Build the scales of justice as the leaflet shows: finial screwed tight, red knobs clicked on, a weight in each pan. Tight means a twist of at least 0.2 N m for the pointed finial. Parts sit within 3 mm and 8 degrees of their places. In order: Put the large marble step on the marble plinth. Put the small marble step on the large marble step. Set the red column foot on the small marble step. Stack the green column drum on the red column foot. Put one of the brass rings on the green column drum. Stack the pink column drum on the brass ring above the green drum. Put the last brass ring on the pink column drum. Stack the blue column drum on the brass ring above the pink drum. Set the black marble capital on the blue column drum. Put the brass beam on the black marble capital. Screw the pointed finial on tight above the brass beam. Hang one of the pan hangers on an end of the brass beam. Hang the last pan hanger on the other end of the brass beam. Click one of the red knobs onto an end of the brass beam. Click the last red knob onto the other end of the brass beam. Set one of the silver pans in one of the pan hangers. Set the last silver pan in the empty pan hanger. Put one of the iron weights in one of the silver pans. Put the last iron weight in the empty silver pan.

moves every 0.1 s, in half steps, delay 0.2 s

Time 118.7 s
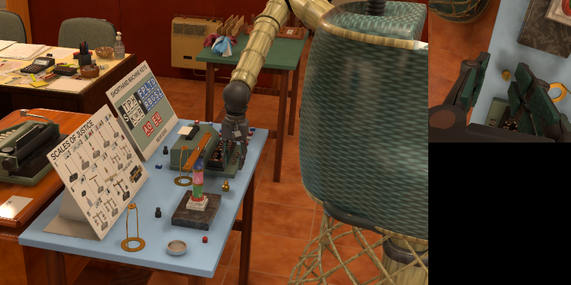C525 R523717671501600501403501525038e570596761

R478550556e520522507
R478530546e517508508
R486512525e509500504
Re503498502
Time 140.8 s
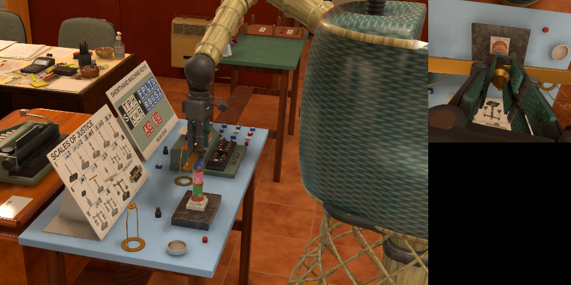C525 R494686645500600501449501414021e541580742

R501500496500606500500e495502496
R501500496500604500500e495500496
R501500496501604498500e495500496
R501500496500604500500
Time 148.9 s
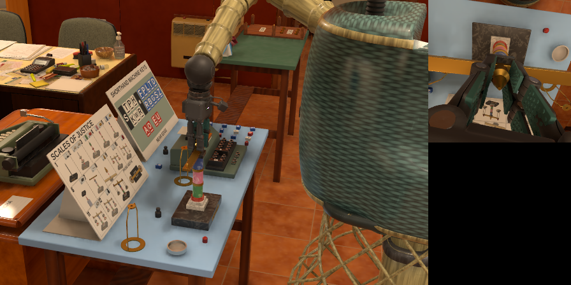C525 R494686645500600502450501413021e541580742

R501500496500604500500e497500498
R501500496500604500500e497498498
R501500496500604500500e498498499
R501500496500604500500e497500498
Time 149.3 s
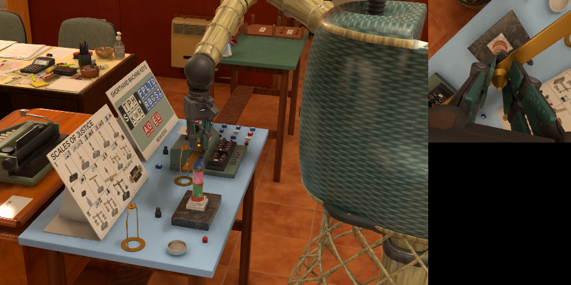C525 R494686645500600502404501473021e541579742

R501500496500606500500
R499500494500606500500e498498499
R498500496500604500500e498504499
R498500496500604500500e498500499
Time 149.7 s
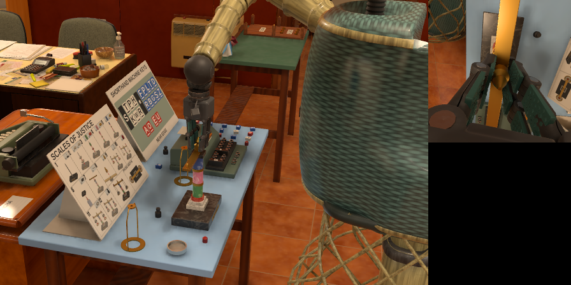C525 R494686645501600502413500549021e541578741

R498500496500604500500e498498499
R498500496500604500500e500498500
R498500496499604502500e502500501
R498500496499604502500e503498502
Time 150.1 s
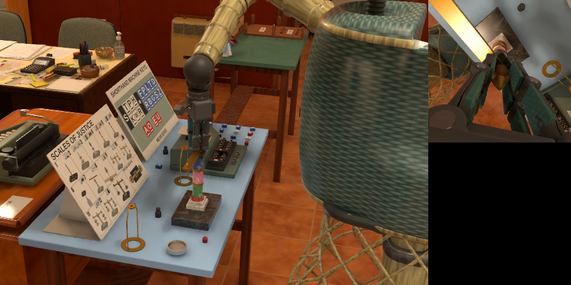C525 R494686644502600502472499596021e541578741

R498500499500604500500e501496498
R498500499500604500500e500498497
R498500499500604500500e502500501
R498500499500604500500e500498500
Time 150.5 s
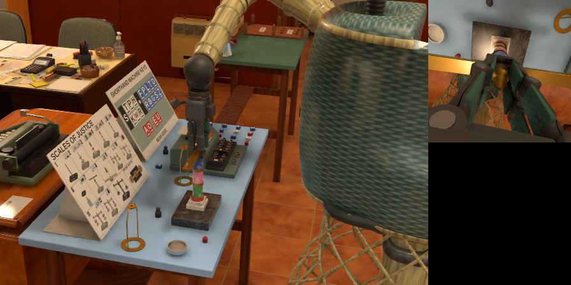C525 R494686644501600501547499588021e541578741

R498500499500606500500e502498501
R498500499500604500500
R498500499500588500500e502498501
R500500500500568500500
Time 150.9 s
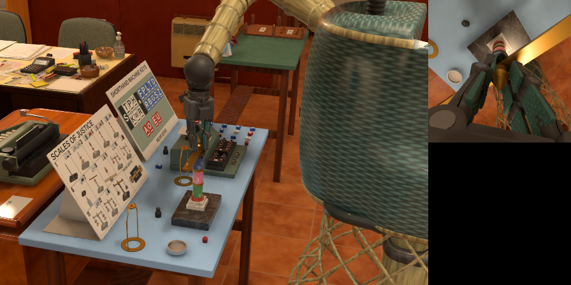C525 R494686644501600500596499529021e541578741

R500500500500540500500
hold
hold
hold
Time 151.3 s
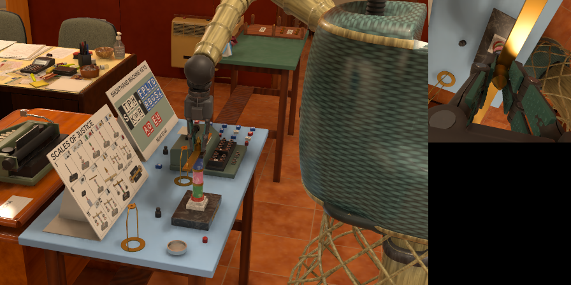C525 R494686644500600500599500488021e541577741

hold
R500500500500500500515
R500500500500500500512
hold
hold
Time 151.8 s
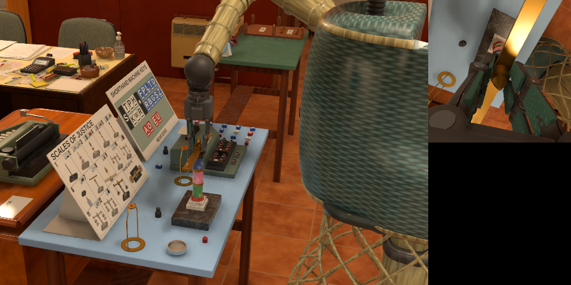C525 R494686644500600500599500488033e541577741

R501500498500492500500
R500500497500478500500e499506502
R498500499500456500500
R500500500500426500500e500504500
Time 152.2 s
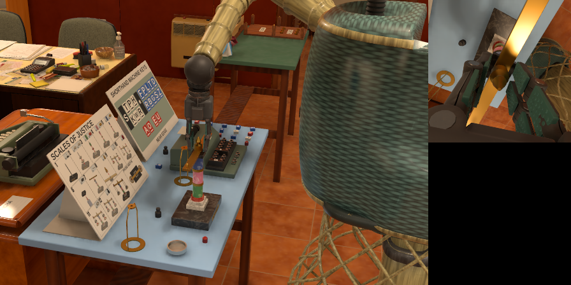C525 R494686644501600500600499495033e541577741

R500498500500404500500e500504500
R500498497500396500500e499504502
R498498499500396500500e499504502
R498500499500396500500
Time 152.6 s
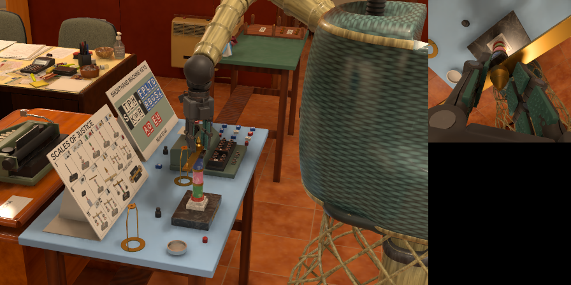C525 R494686644501600500588499548033e541578741

R500500500500396500500e498502499
R501500498500396500500e499506502
R501500498500396500500e499506502
R498500499500396500500
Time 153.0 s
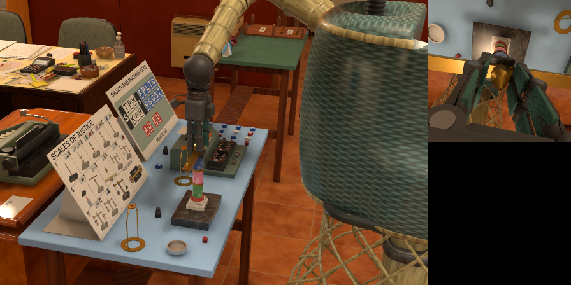C525 R494686644502600501529499596033e541578741

R500500497500396500500e497500498
R501498498500396500500e500502500
R502500501500396500500e500504500
R500500500500396500500e500504503
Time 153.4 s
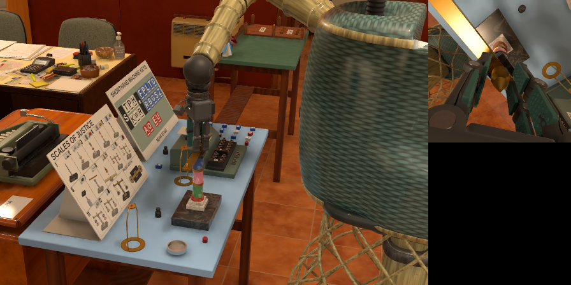C525 R494686644501600501453499588033e540578741

R501500498500396500500
R501498498500396500500e502502501
R501498498500396500500
R500500500500396500500e502504504
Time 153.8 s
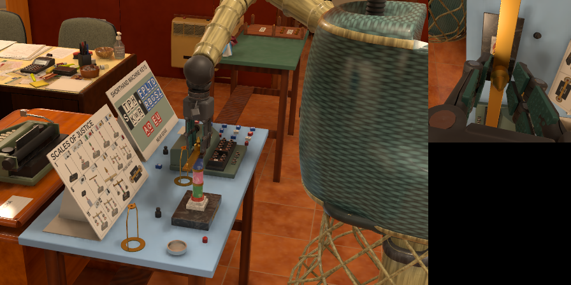C525 R494686644501600502405500530033e540579741

R500500500500396500500
R500500500500396500500e502504504
R498498499500396500500
R500500500500396500500e504506505
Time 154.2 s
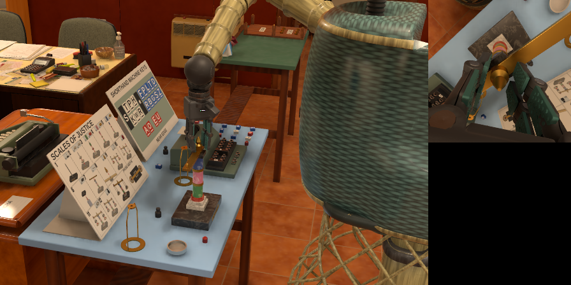C525 R494686644500600502411501455033e541579741

R500500500500396500500
R500500500498396499500e503504502
R501498498498396499500e505504506
R501500498500396500500
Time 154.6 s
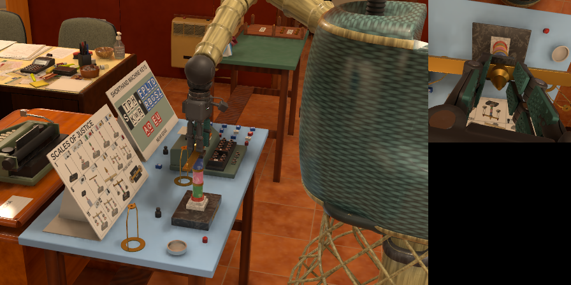C525 R494686644500600501477501403033e541579742

R500500500500396500500e500502500
R498500499500400500500
R500500500500416500500e502504504
R500498500500438500500
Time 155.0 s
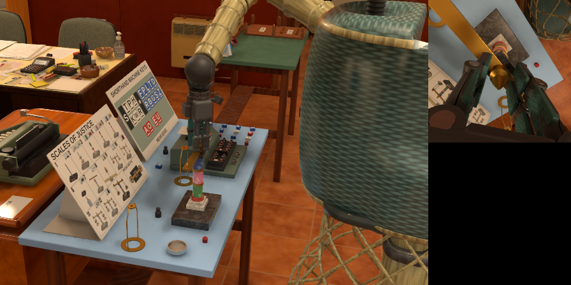C525 R494686644500600501543501410033e541580742

R500498500500466500500
hold
hold
R500500500500502500478
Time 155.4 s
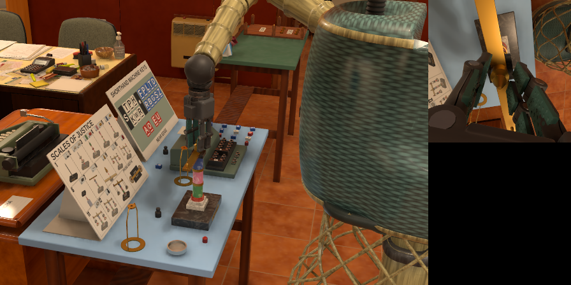C525 R494686644500600501574500433033e542580742

hold
hold
hold
hold
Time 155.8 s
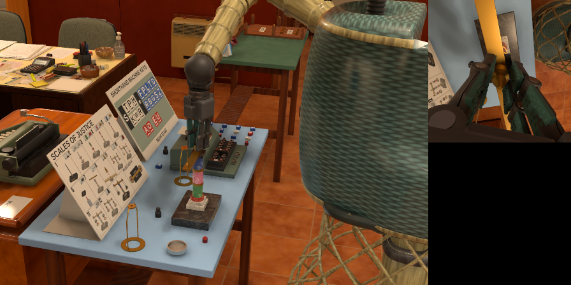C525 R494686644500600501574500432022e542580743

R500500497500508500500
R500500497500524500500e498504499
R500500497500552500500
R500500497500580500500e498502499
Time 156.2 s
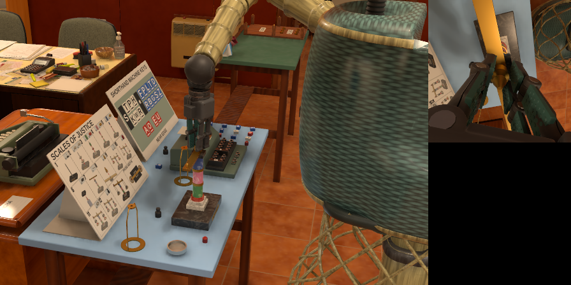C525 R494686644500600501570500429021e542580742

R500500497500598500500e500502503
R500500497500604500500e498502499
R500500497500604500500e498498499
R500500497500604500500e498498499
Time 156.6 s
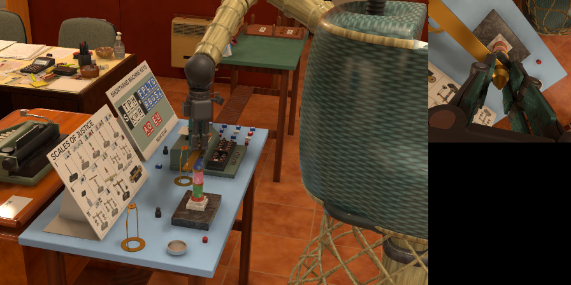C525 R494686644500600501517501401021e542580742

R500500497502604501500e497498498
R500500497502604501500
R500500497500604500500e497498498
R500500497500604500500e499502502
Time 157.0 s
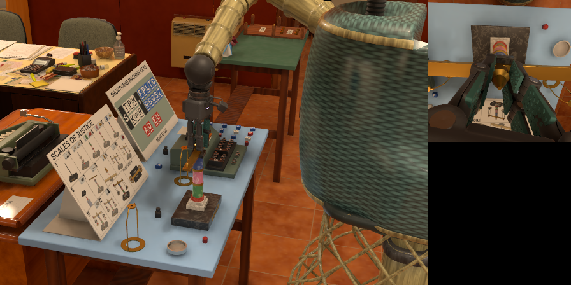C525 R494686644500600502436501424021e541579742

R500500497500604500500e497502498
R500500497500604500500e498500499
R500500497500604500500e498500499
R500500497500604500500e496498495
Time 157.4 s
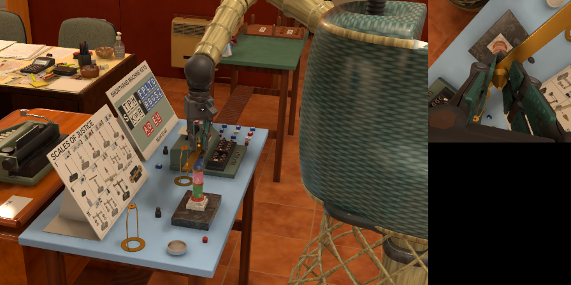C525 R494686644500600502402501481021e541579742

R500500497500606500500e496498495
R500500497500606500500e500500500
R500500497500604500500e500500500
R500500497500604500500e500498500
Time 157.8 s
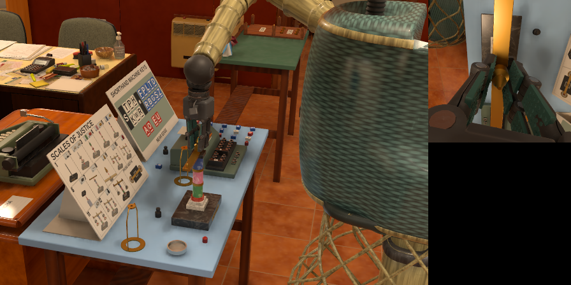C525 R494686644501600502417500556021e541579742

R500500497500604500500e500498500
R500500497500604500500e498498496
R500500497500604500500e498498496
R500500497500606500500e502498501
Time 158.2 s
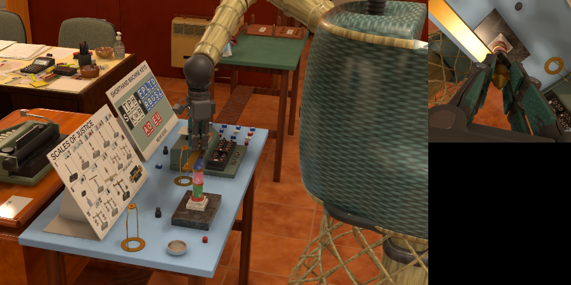C525 R494686644501600501479499598021e541579742

R500500497500606500500e500500500
R500500497500604500500
R498500499500604500500e501496498
R498500499500606500500e502502501
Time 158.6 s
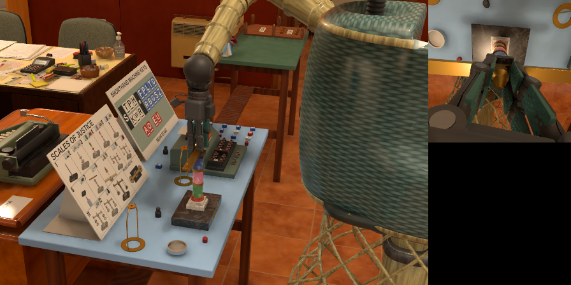C525 R494686644501600501561499579021e541577741

R498500499500606500500e502502501
R498500499500598500500
R500500500500582500500e501496498
R500500500500558500500
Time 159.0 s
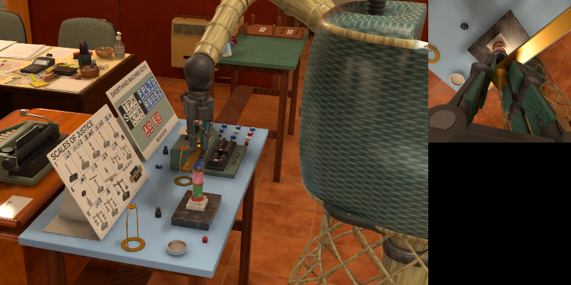C525 R494686644501600500597499523021e541577741

R500500500500530500500
hold
hold
hold
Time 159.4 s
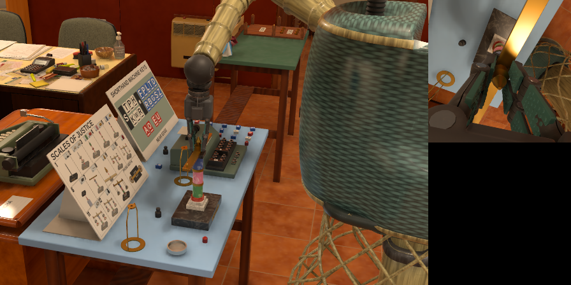C525 R494686644501600500599499489021e541576741

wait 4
R500502500500502500514
R500502500500502500513
hold
hold
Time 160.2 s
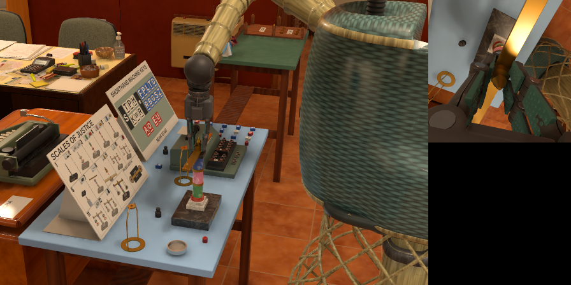C525 R494686645501600500599499489031e541576741

R500498500502494501500e500504503
R500498500500480500500e502508504
R501500498500456500500
R500500497500428500500e498502499
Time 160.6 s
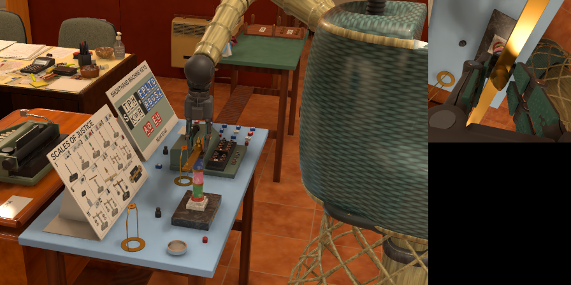C525 R494686645500600501600500492034e541577741

R500498497500408500500
R498500499500400500500e499504502
R500498500500398500500e499506502
R500500500500398500500
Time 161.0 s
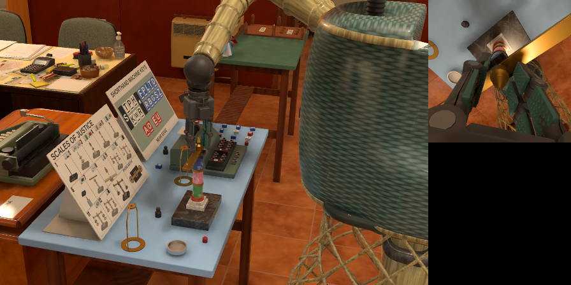C525 R494686644501600500589499546034e541577741

R501500498500400500500e498502499
R500498497500400500500e500506503
R500498497500406500500
R500500500500422500500e498500499
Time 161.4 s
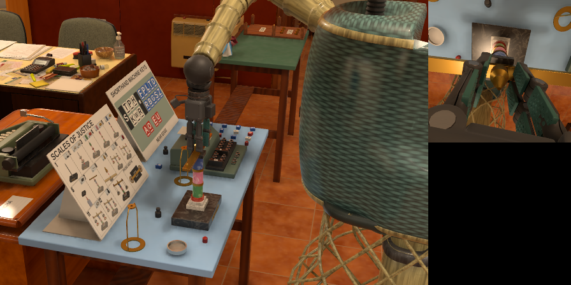C525 R494686644501600501533499594034e541578741

R500500500500446500500
R500500500500474500500
hold
hold
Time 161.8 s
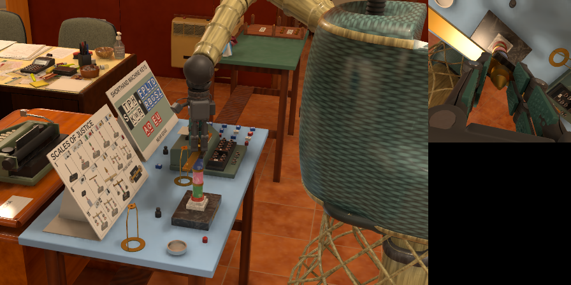C525 R494686644501600501483499599034e541578741

R501500498500500500477
hold
hold
hold
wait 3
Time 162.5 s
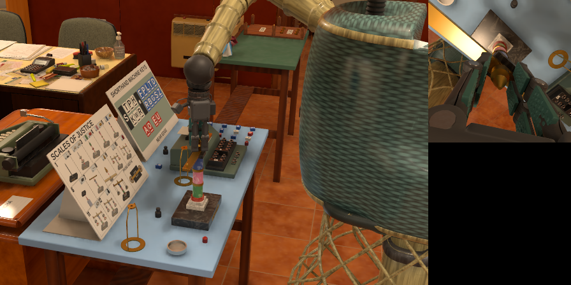C525 R494686644501600501482499598034e541578741

hold
R500500500500502500500
R500500500500514500500
R500500500500530500500e502504501
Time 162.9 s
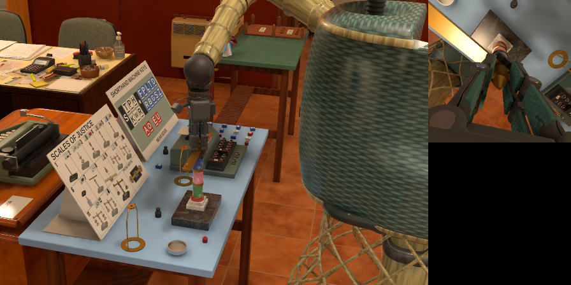C525 R494686644501600501482499598022e541578741

R500500500500558500500
R500500500500584500500e502502501
R500500500500578500500
R500500500500554500500
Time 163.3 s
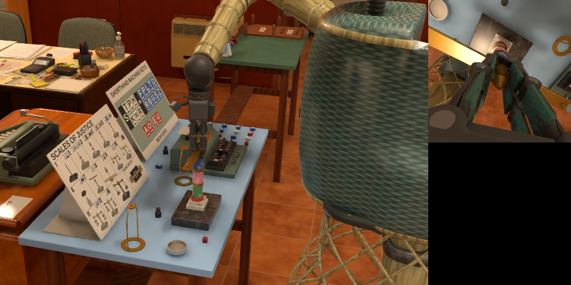C525 R494686644501600501512499599022e541578741

R500500500500540500500e500500500
R500500500500536500500
R500500500500536500500
R500500500500536500500e500502500
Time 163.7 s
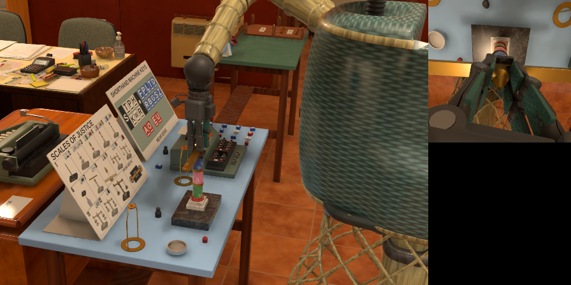C525 R494686644501600501550499587022e541578742

R500500500500536500500
R500500500500536500500
R500500500500536500500e500500500
R500498500500536500500
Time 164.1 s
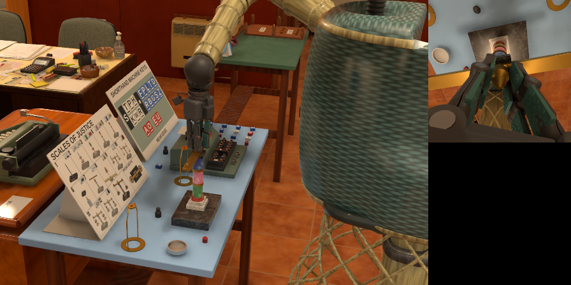C525 R494686644501600500570499572022e541578742

R500498500500536500500
R500498500500536500500e502500501
R500498500500536500500
R500498500500536500500
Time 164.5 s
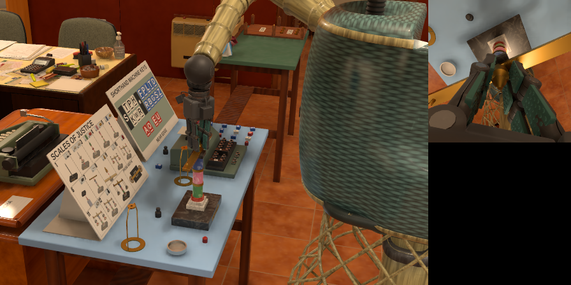C525 R494686644501600500585499552022e541577741

R500498500500536500500e502500501
R500498500500538500500
R500498500500538500500
R500498500500536500500
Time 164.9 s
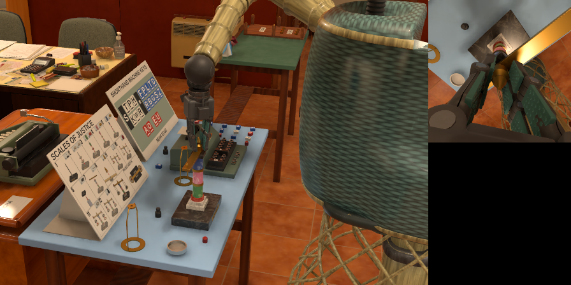C525 R494686644500600500596500529022e541577742

R500498500500530500500e502502501
R500498500500526500500
R500498500500522500500
R500498500500522500500
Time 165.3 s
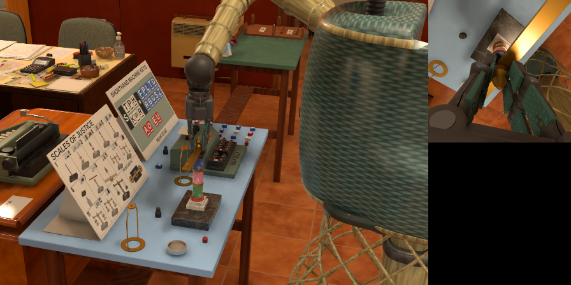C525 R494686644500600500600500507022e541577741

R500500500500500500500
hold
hold
hold
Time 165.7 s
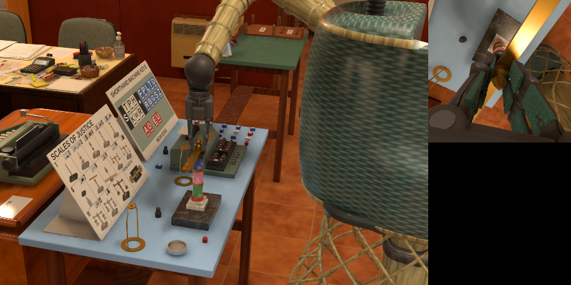C525 R494686644500600500600500501022e541576741

hold
R501500498500496500514
hold
R501500498500498500500
hold
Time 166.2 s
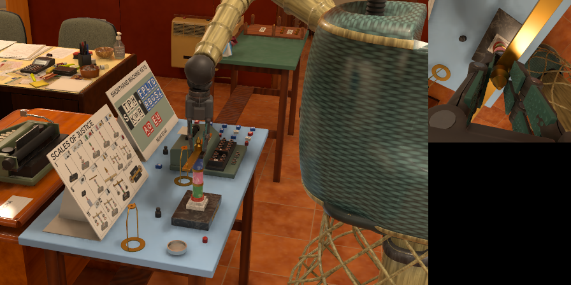C525 R494686644500600500600500502033e541576741

R498498499
R500478500e508494503
R499456502e518482506
R495454516500502500500e529478512
R491466536500506500500e537486520
